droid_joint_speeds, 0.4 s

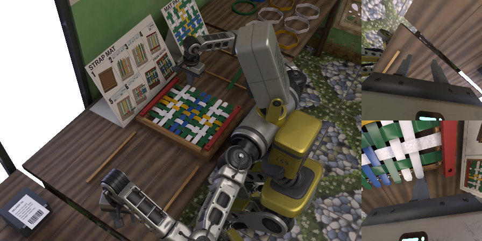R joints 90 36 -81 95 -89 99 -32, 465 -143 50, 0 0 -100, 100 3 0, 0. L joints 109 105 -84 104 92 -115 -62, 257 537 107, 0 0 -100, 88 48 0, 50. Torso joints 236. Base. Camera -202 878 1206, 38 -53 -76, -82 -58 0

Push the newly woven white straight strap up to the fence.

[-0.01, 0.21, 0.02, 0.08, 0.01, 0.02, -0.14, 0.77, 0.00, 0.00, 0.00, 0.00, 0.00, 0.00, 0.00, 0.55, 0.000, 0.000, 0.000, 0.000]
